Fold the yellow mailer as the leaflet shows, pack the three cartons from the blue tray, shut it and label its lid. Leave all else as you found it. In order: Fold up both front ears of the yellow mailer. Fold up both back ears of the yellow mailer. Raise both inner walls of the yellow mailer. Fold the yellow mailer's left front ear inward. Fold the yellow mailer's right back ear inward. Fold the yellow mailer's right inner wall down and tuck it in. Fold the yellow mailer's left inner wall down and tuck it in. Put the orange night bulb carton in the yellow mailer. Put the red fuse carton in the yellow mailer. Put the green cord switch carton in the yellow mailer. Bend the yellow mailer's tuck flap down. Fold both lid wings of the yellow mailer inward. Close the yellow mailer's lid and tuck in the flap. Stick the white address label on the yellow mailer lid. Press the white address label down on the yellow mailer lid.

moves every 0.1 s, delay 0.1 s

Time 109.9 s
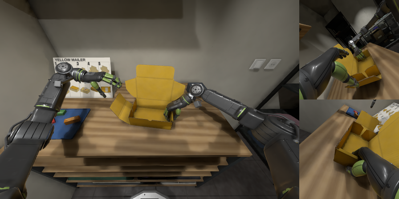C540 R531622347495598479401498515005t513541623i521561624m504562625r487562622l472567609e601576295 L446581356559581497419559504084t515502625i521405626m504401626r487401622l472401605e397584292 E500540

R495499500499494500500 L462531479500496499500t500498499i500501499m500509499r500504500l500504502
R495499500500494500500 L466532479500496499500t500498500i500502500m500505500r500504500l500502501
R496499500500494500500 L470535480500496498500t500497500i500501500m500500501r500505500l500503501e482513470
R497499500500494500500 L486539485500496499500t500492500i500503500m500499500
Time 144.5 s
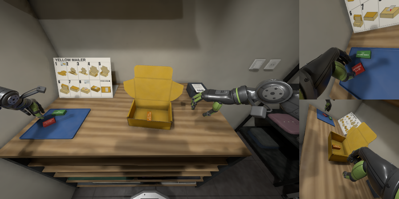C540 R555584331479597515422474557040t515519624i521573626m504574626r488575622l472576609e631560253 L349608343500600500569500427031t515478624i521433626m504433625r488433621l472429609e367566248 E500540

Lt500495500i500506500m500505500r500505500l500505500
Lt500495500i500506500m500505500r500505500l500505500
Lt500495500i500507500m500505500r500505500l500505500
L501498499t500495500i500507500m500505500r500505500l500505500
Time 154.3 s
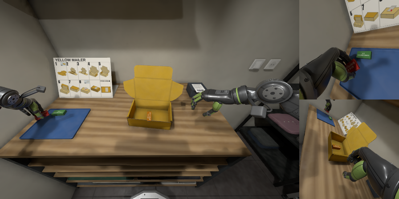C540 R555584331479597515422474557040t515519624i521573626m504574626r488575622l472576609e631560254 L349607343500600500569500427035t516481624i520431625m504431625r487432622l472435609e367566248 E500540

L501499499
L510486499500503500500
L523469498500508500500
L537467500500510500500e500494503
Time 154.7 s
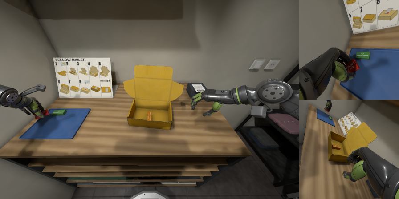C540 R555584331479597515422474557040t515519624i521573626m504574626r488575622l472576609e631560253 L352604343500600500566500425035t516481624i520431625m503432625r487433622l472435609e367566248 E500540

L548477502500510500500e501498507
L555487504500511500500e503504512
L558491505499511500500e504508515
L559494505499510499500e506509520
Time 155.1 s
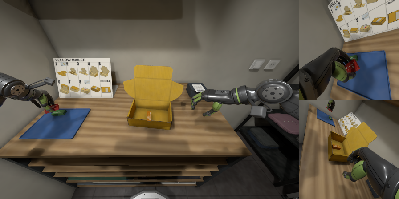C540 R555584331479597515422474557040t515519624i521573626m504574626r488575622l472576609e631560254 L377594345499600500551500414034t516481624i520431625m503432625r487433622l472435609e367566252 E500540

L560495506500510499500e508509524
L561496506500511500500t499474493i500515496e511512528
L561496506500511500500e514513531
L561497506500510499500e516512532
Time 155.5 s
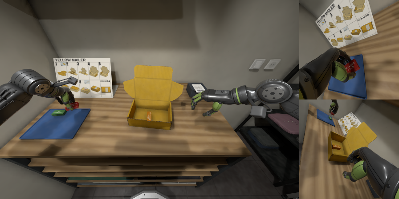C540 R555584331479597515422474557040t515519624i521573626m504574626r488575622l472576609e631560253 L404593348500600500537500407035t516481624i521431625m503432625r487432622l472435609e372571265 E500540

L560498505500510499500
L560498505500511500500
L560498506500511500500
L560499505499511500500
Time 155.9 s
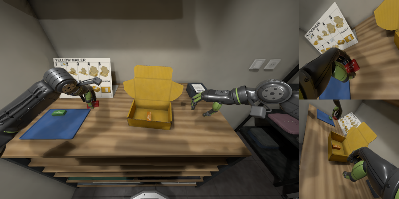C540 R555585331479597515422474557040t515519624i521573626m504574626r488575622l472576609e631560253 L430592350500600500521500402035t516481624i521431625m503432625r487432622l472435609e382576280 E500540

L558499505500510500500
L557500505500510499500
L556502505500511499500e533502528
L554503505501511499500e531500524
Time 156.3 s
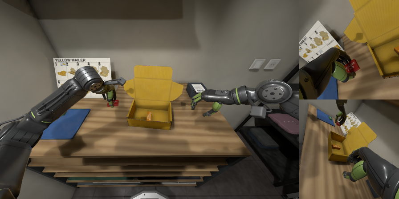C540 R555585330479597515422474557040t515519624i521573626m504574626r488575622l472576609e631560253 L453593353500600499507499400035t516481624i521431625m503432625r487432622l472435609e393578291 E500540

L552504504501510500500
L550505504500510500500
L547509504500509499500t498474493
L539517503501506499500
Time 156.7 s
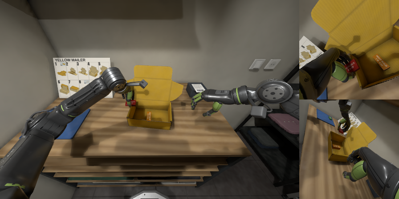C540 R555584330479597515422474557040t515519624i521573626m504574626r488575622l472576609e630560253 L476595355500600499492499400035t515481624i521431625m503432625r487432622l472435609e407578301 E500540

L528526501
L516532500
L506536499
L501535499500500500500
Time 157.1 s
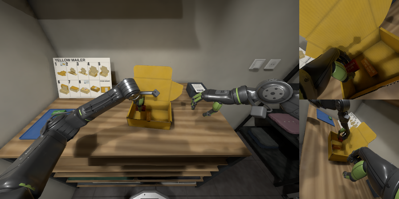C540 R555584330479597515422474557040t515519624i521573626m504574626r488575622l472576609e630560253 L487607356500600500488500401035t514481624i521431625m503431625r487432622l472435609e416584303 E500540

L499532499e498513493
L499528499e497511494
L499525499e498511494
L499516499
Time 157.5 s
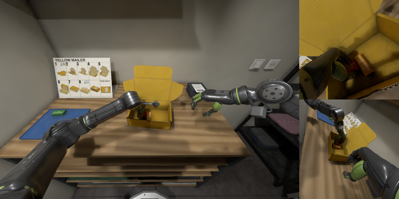C540 R555584330479597515422474557040t515519624i521573626m504574626r488575622l472576609e630560253 L487622356500600500488500401035t514481624i521431625m503431625r487432622l472435609e415590300 E500540

L499505499
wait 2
Lt500482497i500509498m501505499r500503499
Lt500496500i500502500m500501500r500501500
Lt500501500i500498500m500498500r500498500l500498500
Lt500503500i500496500m500496500r500496500l500496500
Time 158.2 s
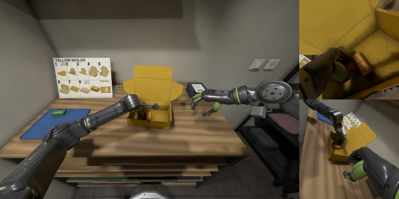C540 R555585331479597515422474557040t515519624i521573626m504574626r488575622l472576609e630560253 L487624356500600500488500401036t514482624i521431625m504431626r487432622l472435609e415592299 E500540

Lt500505500i500492500m500492500r500491500l500491500
Lt501508500i500488500m500488500r500489500l500487500
Li500488500m500488500l501488500
Lt501507500i500490500l500491500
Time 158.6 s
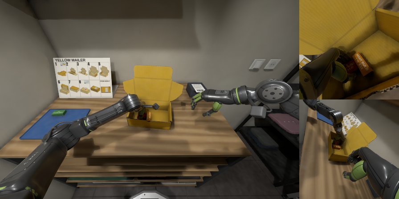C540 R555584331479597515422474557040t515519624i521573626m504574626r488575622l472576609e630560253 L487624356500600500488500401053t515488624i521421625m504420625r487420622l472422610e415592299 E500540

Lm501495500
Lt501501500i500496500
Lt501493500i500503500m500501500
Lt501482499i500509500m500505500
Lt502469494i500516498m500509499
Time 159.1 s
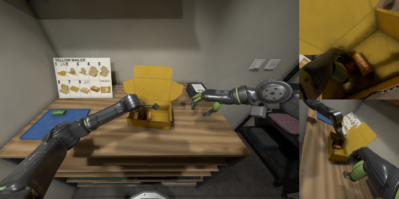C540 R555584331479597515422474557040t515519624i521573626m504574626r488575622l472576609e630560253 L487624356500600500488500401057t515488624i521416625m504416625r487419622l472417610e415592299 E500540

Lt503464490i500519497m500510498
L499493499t502480494i500513498m500508499r501507500l500507500
L498466499t501490498i500510499m500506499r501509500l500509500
L495441500t500500501i500506500m500504500
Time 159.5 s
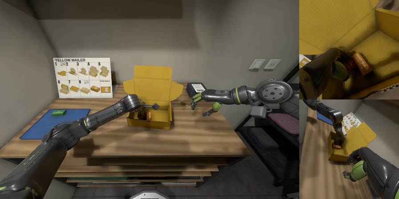C540 R555585330479597515422474557040t515519624i521573626m504574626r488575622l472576609e630560253 L487622356500600500488500401035t516472623i521423625m504422625r487422622l472421610e415590301 E500540

L485438499t498507501i500500501m500500501r500501499
L471448500i500499500r500501499e482473502
L451467501500499500500t499503500m500499500e466481490
L437482502t500507500i500497500m500497500r500495500l500491500
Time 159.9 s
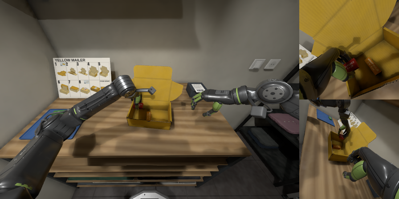C540 R555585330479596515422474557040t515519624i521573626m504574626r488575622l472576609e630560253 L478598356500600500488500401041t515479624i521423625m504423626r488425622l472426610e407579301 E500540

L432491502499498500500t500507500i500497500r500494500
L432494501499497500500
L433496501500496500500
L433498502500496500500
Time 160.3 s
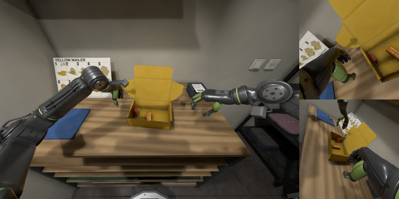C540 R555584330479597515422474557040t515519624i521573626m504574626r488575622l472576609e631560253 L449594357500600500492500400051t515486624i521421625m504421625r488420621l472417610e389577288 E500540

L432499502500496500500
L433499502500497500500
L433500502500497500500e477490470
L433500501500496501500e481489473
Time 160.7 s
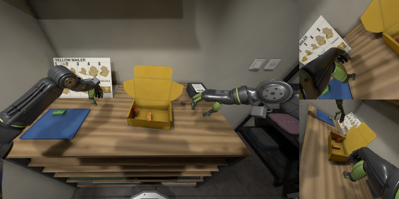C540 R555584330479597515422474557040t515519624i521573626m504574626r488575622l472576609e631560253 L422594359500600500497500400051t515486624i521420625m504420625r488420621l472417610e380576277 E500540

L433500501500496501500e485491476
L433501502501496500500
L433502502501496500500
L433504502500496500500
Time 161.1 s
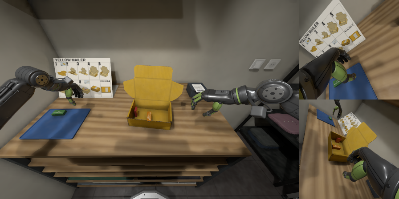C540 R555584331479597515422474557040t515519624i521573626m504574626r488575622l472576609e631560253 L389595360500600500503500400051t515486624i521420625m504420625r488420621l472417610e372571265 E500540

L434507502500497500500
L437513502501497501500
L445528503500496501500
L459534503500496501500
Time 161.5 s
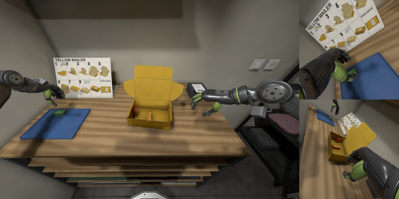C540 R555584331479597515422474557040t515519624i521573626m504574626r488575622l472576609e631560253 L363599361501600500507500400051t515486624i521420625m504420625r488420621l472417610e372571265 E500540

L480521501
L495505499
hold
hold
